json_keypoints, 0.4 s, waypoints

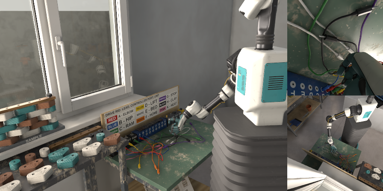R 331 -510 88, 95 -22 -21, -5 57 -82, 25, tips 16 19 106, 16 74 107, 6 44 74, -10 40 66, -21 39 59. Base. Camera 469 944 783, 1 -95 -30, -100 0 -4
{"arm": {"points": [216.9, -484.1, 113.7, 332.3, -523.2, 106.6, 329.9, -497.4, 69.5], "thumb": [16.0, 18.8, 106.5], "index": [16.4, 74.5, 107.2], "middle": [6.4, 43.8, 74.3], "ring": [-10.1, 40.3, 66.2], "little": [-21.2, 39.1, 59.5]}, "base": [0.0, 0.0, 0.000]}

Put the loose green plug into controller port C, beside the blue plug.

{"arm": {"points": [205.0, -470.5, 117.9, 310.9, -529.3, 102.3, 313.7, -498.4, 69.7], "thumb": [15.9, 19.1, 106.9], "index": [16.3, 74.6, 107.3], "middle": [6.4, 43.8, 74.4], "ring": [-10.3, 40.5, 65.7], "little": [-20.8, 39.1, 59.6]}}
